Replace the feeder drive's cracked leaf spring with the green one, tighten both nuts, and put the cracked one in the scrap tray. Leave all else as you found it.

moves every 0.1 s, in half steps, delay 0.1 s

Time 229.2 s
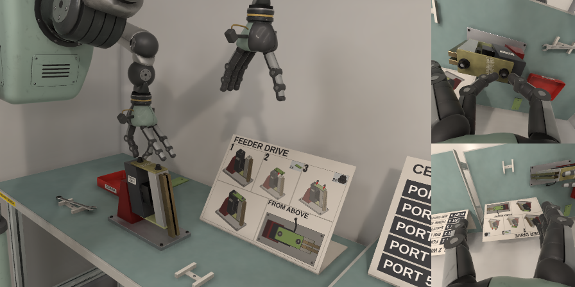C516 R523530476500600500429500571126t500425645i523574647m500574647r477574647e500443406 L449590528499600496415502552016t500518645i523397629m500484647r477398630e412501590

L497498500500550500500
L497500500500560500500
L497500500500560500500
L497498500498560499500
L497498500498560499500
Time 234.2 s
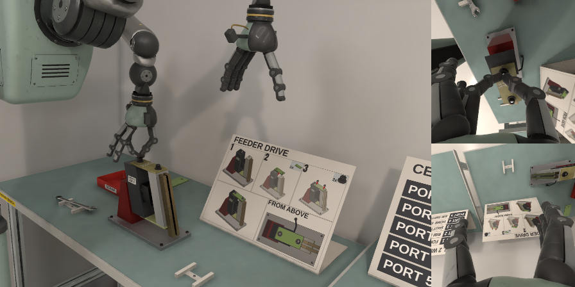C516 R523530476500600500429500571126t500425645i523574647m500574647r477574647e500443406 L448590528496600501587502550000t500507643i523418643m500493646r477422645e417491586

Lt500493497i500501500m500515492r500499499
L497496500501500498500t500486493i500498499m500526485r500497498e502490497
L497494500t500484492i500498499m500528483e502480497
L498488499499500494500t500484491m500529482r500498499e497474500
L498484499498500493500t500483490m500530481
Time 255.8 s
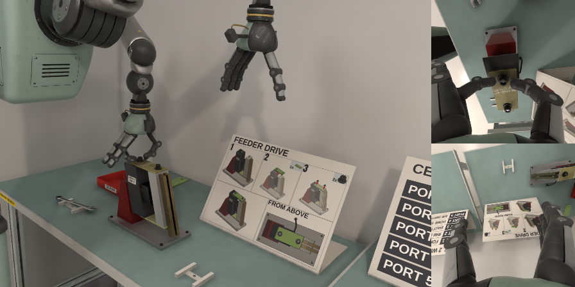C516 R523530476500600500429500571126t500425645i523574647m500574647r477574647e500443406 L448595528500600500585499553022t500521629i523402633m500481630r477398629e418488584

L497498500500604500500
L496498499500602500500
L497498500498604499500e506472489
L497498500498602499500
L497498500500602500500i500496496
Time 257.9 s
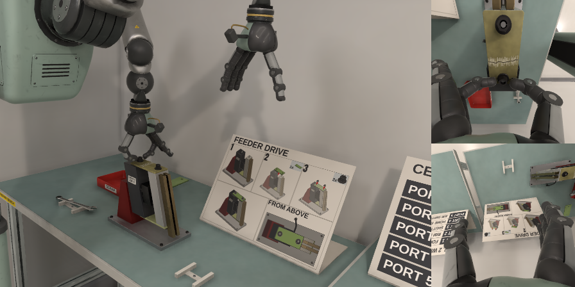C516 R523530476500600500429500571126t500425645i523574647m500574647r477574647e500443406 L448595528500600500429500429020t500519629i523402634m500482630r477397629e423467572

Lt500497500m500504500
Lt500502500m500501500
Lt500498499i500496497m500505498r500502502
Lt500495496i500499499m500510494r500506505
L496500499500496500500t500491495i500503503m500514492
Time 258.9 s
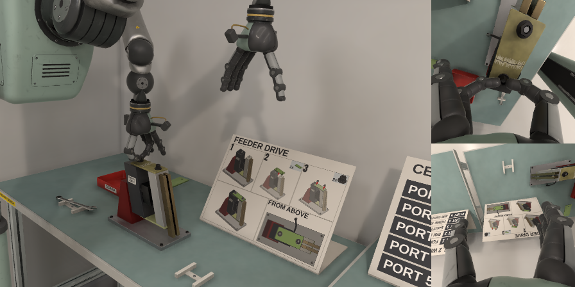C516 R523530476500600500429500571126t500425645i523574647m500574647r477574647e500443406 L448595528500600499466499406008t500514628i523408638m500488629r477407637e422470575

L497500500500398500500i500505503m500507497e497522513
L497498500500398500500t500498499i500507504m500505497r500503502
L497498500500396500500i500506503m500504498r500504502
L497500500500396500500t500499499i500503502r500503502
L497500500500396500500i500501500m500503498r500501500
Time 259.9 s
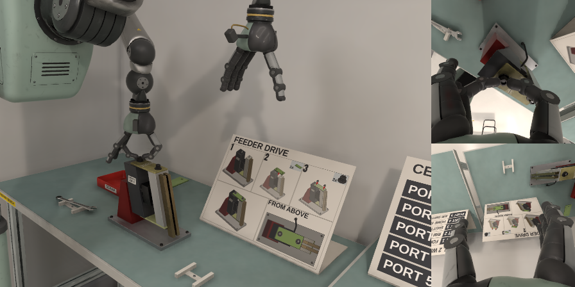C516 R523530476500600500429500571126t500425645i523574647m500574647r477574647e501442406 L448595528501600500600499502009t500515628i523417643m500488629r477414641e419483583

L496500499500396500500i500504502r500505503
L497500498500394500500e496522505
L497498498500396500500r500503502
L497498498500398500500
L497500498500398500500r500501500
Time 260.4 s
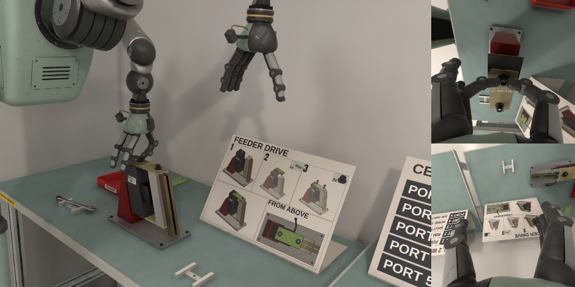C516 R523530476500600500429500571126t500425645i523574647m500574647r477574647e500444406 L448595528501600500555499584009t500515628i523421644m500488630r477420645e417490586

L496500499500418500500i500499500r500499499
L496500499500440500500i500498499m500504498
L496500499500466500500i500498499r500497499
Lt500498499i500497499r500497499
Li500497499r500497499
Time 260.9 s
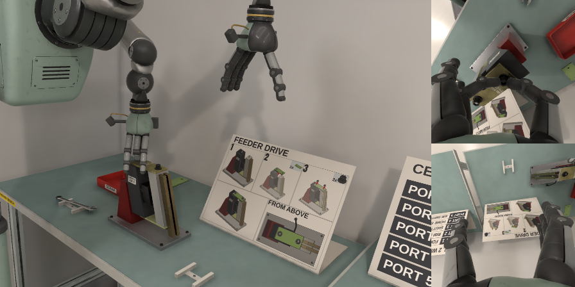C516 R523530476500600500429500571126t500425645i523574647m500574647r477574647e500444406 L448595528500600500500500600009t500515628i523419644m500488630r477418644e416495587

Li500498499r500498499
Li500499499r500498499
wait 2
Lt500499499m500502499
Lt500499500i500501500m500501500r500501500
Lt500501500m500499500
hold
Lt500502500m500499500
Lm500498500
Lt500505500m500495500
Lt500505500m500496500
Lt500503500i500496499m500496500r500496498
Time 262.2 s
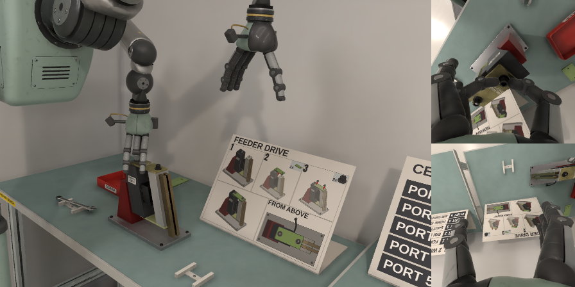C516 R523530476500600500429500571126t500425645i523574647m500574647r477574647e500444406 L448595528500600500500500600015t500518628i523417642m500486630r477417642e416495587

Li500488493r500490494
Li500485491r500487491
Li500488491m500499501r500487491
L497500500500512500500i500491493r500490492e504482495
Re502500504 L497500500500534500500i500494495r500493495e509464489
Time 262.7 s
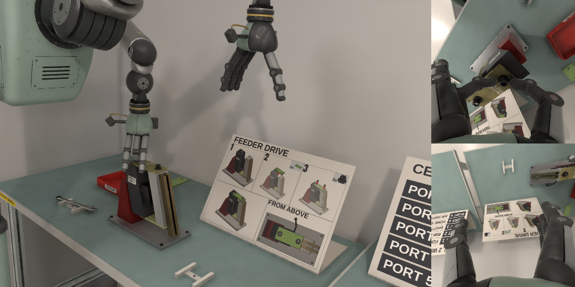C516 R523530476500600500429500571126t500425645i523574647m500574647r477574647e500444406 L448595528500600500500500600021t500521628i523404635m500482630r477405635e416495587

L497498500500562500500
L499496502500586500500r500496496
L497502500500598500500i500499499
L499498502498602499500
L497498500498604499500r500496496
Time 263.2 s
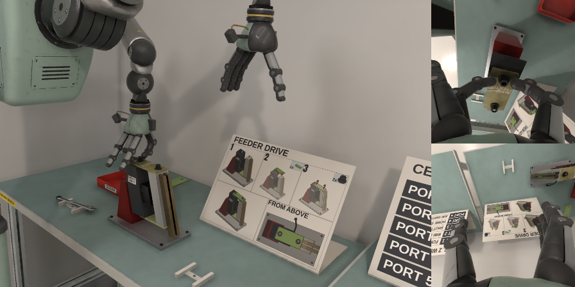C516 R523530476500600500429500571126t500425645i523574647m500574647r477574647e500444406 L448595528500600500558500581022t500521628i523398630m500481631r477400631e418488585

L497500500501604498500r500496496
L497500500501604498500
L498498499500604500500
L497500500500604500500
L499500502500600500500
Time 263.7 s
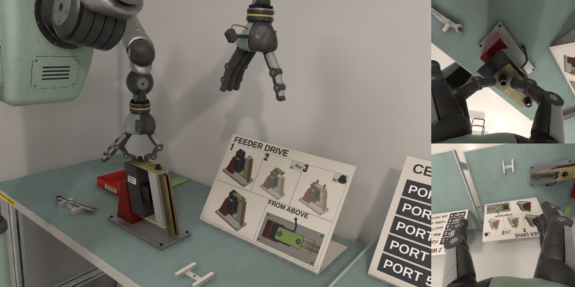C516 R523530476500600500429500571126t500425645i523574647m500574647r477574647e500444406 L448595528500600500600500496022t500521628i523397629m500481631r477400632e419483582

L497498500500604500500e507472485
L497498500500602500500
L497500500500602500500
L497498500498604499500
L496498502500602500500e505472484
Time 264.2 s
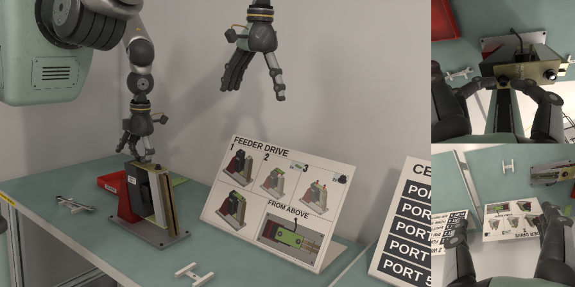C516 R523530476500600500429500571126t500425645i523574647m500574647r477574647e500444406 L448596528500600500554500416022t500521628i523397629m500481631r477400632e421476579

L497500500500604500500
L497500498500602500500
L497500498498604499500
L497498500500594500500e506476479
L496498502500572500500
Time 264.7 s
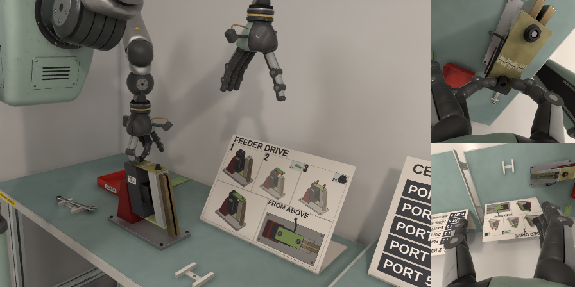C516 R523530476500600500429500571126t500425645i523574647m500574647r477574647e500444406 L448596528500600500460500408022t500521628i523397629m500481631r477400632e422470574

L496498502500546500500
L497498500500520500500
hold
hold
hold
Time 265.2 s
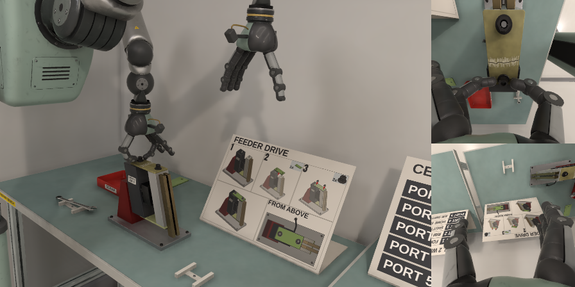C516 R523530476500600500429500571126t500425645i523574647m500574647r477574647e500444406 L448596529499600500429500429022t500521628i523397629m500481631r477400632e423467571

Lt500497501m500504500r500497497
Lt500495501m500505500
Lm500505500
Lt500496500m500504500r500497497
Lt500501500m500501500
Lt500497497i500502502m500507496r500498498
Lt500494495i500506505m500513492r500501501
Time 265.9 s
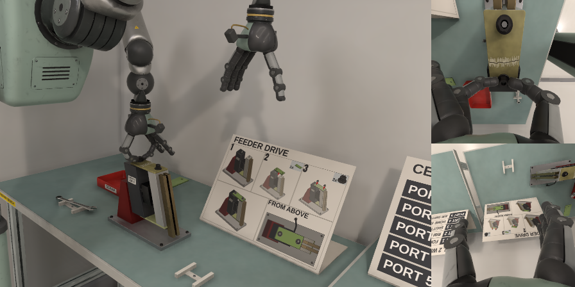C516 R523530476500600500429500571126t500425645i523574647m500574647r477574647e500444406 L448595529500600500430500429015t500518630i523397629m500485631r477401632e423467571

Lt500495496m500510494r500502502
L496500499500488500500t500493496i500506505m500511494r500503502
L497498498500466500500i500506505m500512494r500503503
L497498498498438499500t500492496i500506505r500504503
L497498498498416499500i500506504m500513493r500505504
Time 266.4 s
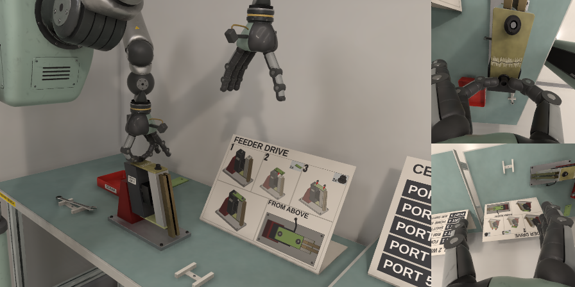C516 R523530476500600500429500571126t500425645i523574647m500574647r477574647e500444406 L448596529499600500443500418015t500518629i523405636m500486631r477405635e423468572

L497498500500402500500i500503502m500514492r500504503e497522518
L497500498500396500500t500492495i500502501m500515492r500502502
L497500498501394498500i500505503m500514492
L498498499500396500500t500492496m500514493r500502501
L498498499500398500500i500506503r500502501e493522515
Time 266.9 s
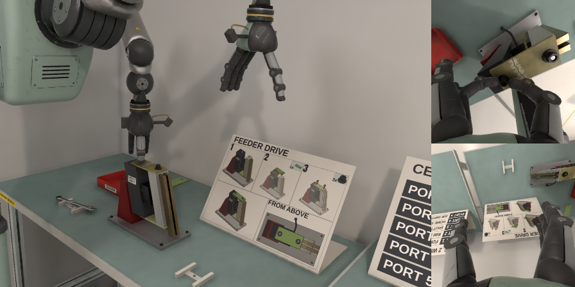C516 R522530476500600500429500571126t500425645i523574647m500574647r477574647e500443406 L448596529500600500532500405014t500518629i523412640m500485631r477410639e421474577

L498500499500396500500i500504502m500513493r500503502
L498498499500396500500t500493496i500504502r500504502
L497498500500398500500i500505502r500504502
L497498500500398500500e496522512
L498498499500396500500i500504502r500503502
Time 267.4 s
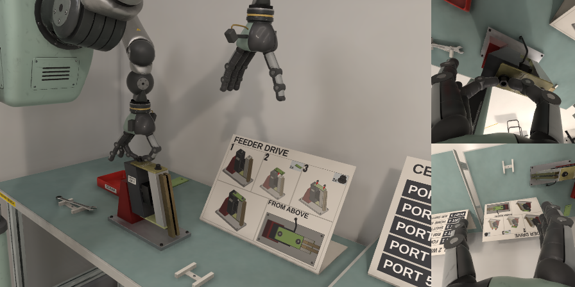C516 R523530476500600500429500571126t500425645i523574647m500574647r477574647e500444406 L448595528500600500596500473014t500517629i523419644m500486631r477415642e419481582

L498500499501396498500i500502501m500512493r500504502
L498500499501396498500
L498500499500396500500m500512494r500501500e494522508
Re499502504 L498498499500398500500r500501500
L499498502500398500500r500502501
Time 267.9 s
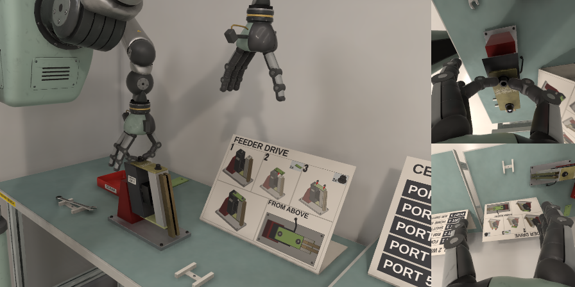C516 R522531476500600500429500571126t500425645i523574647m500574647r477574647e500444406 L448595528500600500576499564014t500517629i523422645m500485631r477419644e418487584

L499500502498396499500
L499500502498406499500
L499500502500426500500
L499500502502450501500
hold
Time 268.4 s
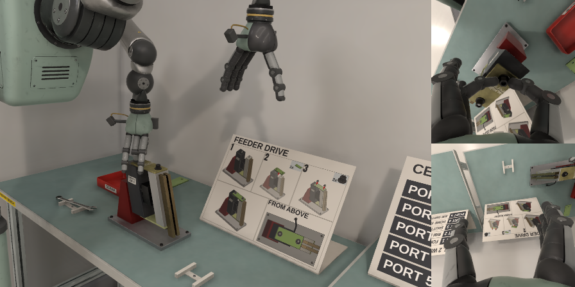C516 R522530476500600500429500571126t500425645i523574647m500574647r477574647e500444406 L448595528500600500505500600014t500517629i523422645m500485631r477421645e416493587

L497500500500496500500t500494497
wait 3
Lt500497498m500506497
Lt500500499m500501500
Lt500501500m500499500
Lt500501500
Lt500502500m500498500
Lm500498500
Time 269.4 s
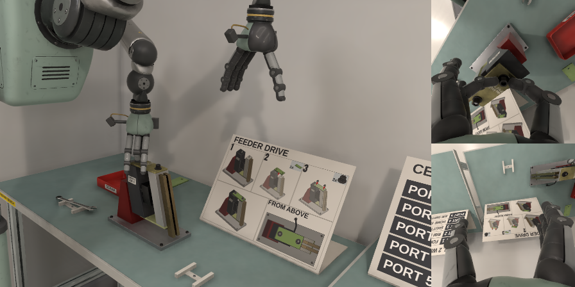C516 R523530476500600500429500571126t500425645i523574647m500574647r477574647e500444406 L448595528500600500500500600016t500518629i523422645m500485631r477421645e416494587

Lt500503500m500496500
Li500496498m500496500r500496498
Li500487493m500497500r500487492
Li500486492r500483489
L497498500501512498500i500486492m500500499r500482488
L497498500501534498500i500487491r500487491
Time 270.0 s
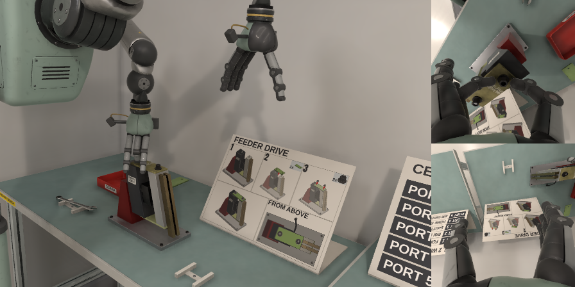C516 R523530476500600500429500571126t500425645i523574647m500574647r477574647e500444406 L448595528500600500501500600023t500521629i523410639m500480631r477409638e416494587

L497498500500562500500i500490492e504482495
L498500499500586500500r500496497
L497500498500600500500i500497497
L497498500500604500500t500499500i500496496e505476494
L497498500500602500500i500496496r500499499
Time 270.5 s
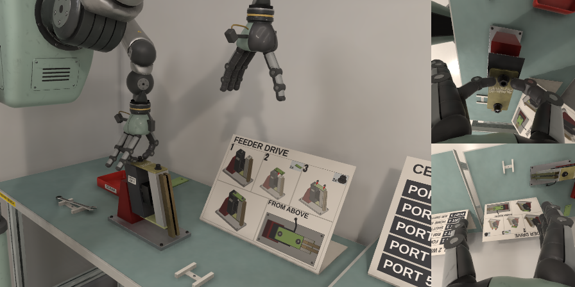C516 R523530476500600500429500571126t500425645i523574647m500574647r477574647e500444406 L448596528500600500567499575023t500521629i523402633m500481630r477398630e418490585

L499498502500602500500
L497498500500604500500e505474491
L497498500500602500500
L496498499500602500500r500498498
L496498502500602500500i500496496e503474490
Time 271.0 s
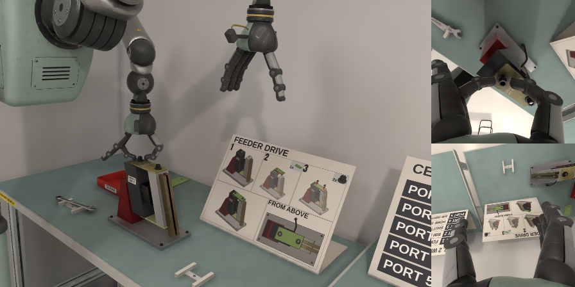C516 R523530476500600500429500571126t500425645i523574647m500574647r477574647e500444406 L448595528500600500599500488022t500520629i523402633m500481630r477399631e419483582

L496500502498604499500
L497500500500602500500
L498498499500602500500i500494494e509474482
L498498499500604500500
L497498500500602500500
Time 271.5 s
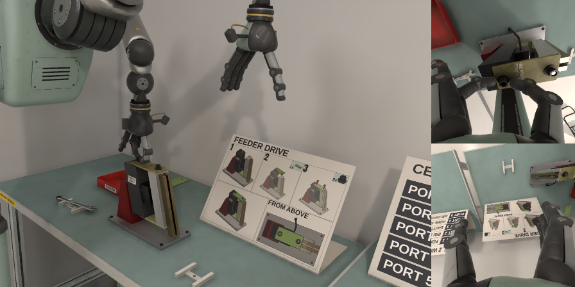C516 R523530476500600500429500571126t500425645i523574647m500574647r477574647e500444406 L448595528500600500545500411022t500520629i523402633m500481630r477399631e421476579

L496500499500602500500i500496496
L496498499500602500500e508474481
L496498499500604500500
L497498500500594500500
L496500499500574500500
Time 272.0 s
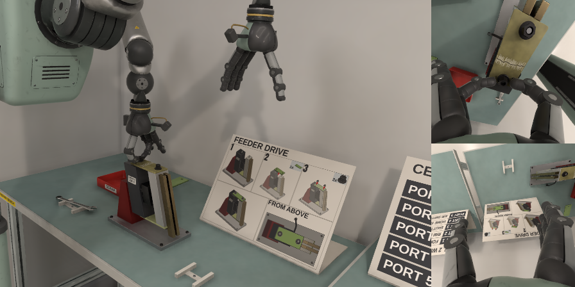C516 R523530476500600500429500571126t500425645i523574647m500574647r477574647e500443406 L448595528500600500453500412022t500520629i523401633m500481630r477399631e423469573

L497498500500548500500i500496496
L497498500498520499500
hold
L497500500500500500500
Li500496496
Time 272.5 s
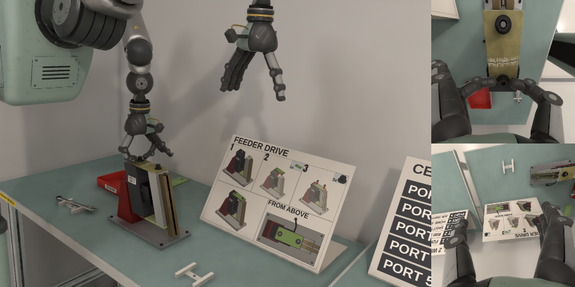C516 R523530476500600500429500571126t500425645i523574647m500574647r477574647e500443406 L448595528500600500429500429022t500520629i523402633m500481630r477399631e423467572

L497498498
Lt500497500m500503500r500498498
Lt500495500m500505500
hold
Lt500496500m500505500r500498498
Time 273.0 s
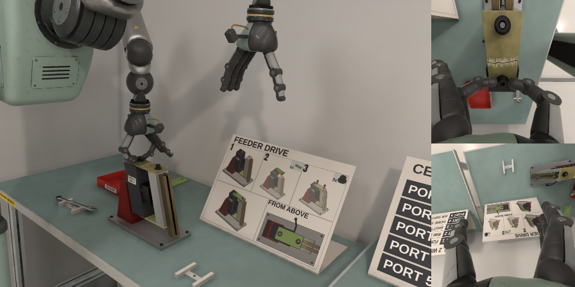C516 R523530476500600500429500571126t500425645i523574647m500574647r477574647e500443406 L448595528500600500429500429017t500518629i523402633m500483631r477399631e423467571

Lt500497500m500499500
Lt500499498i500496497m500506497r500499499
Lt500494495i500499499m500513492r500501501
L497500500t500491493i500503502m500519488r500504504
L497498500500488500500t500491494i500507505m500518489r500507505
L497498500500464500500t500490494i500506505r500507505
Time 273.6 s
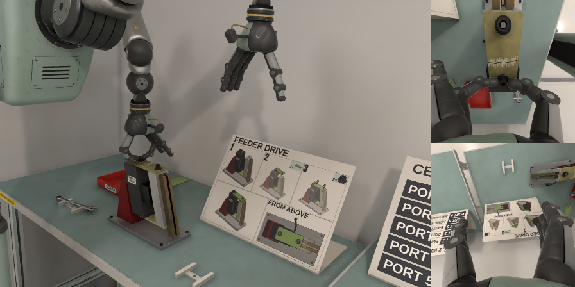C516 R523530476500600500429500571126t500425645i523574647m500574647r477574647e500443406 L448595528500600500429500429015t500516628i523402633m500484630r477402633e423467571

L497498500500438500500i500507505m500518490r500507505e497510510
L497498500500414500500i500507504r500507504
L497498500500402500500t500491495i500506504m500517491r500507504
L497498500501398498500i500506504r500506504
L496498499501398498500i500507504m500516491r500507504
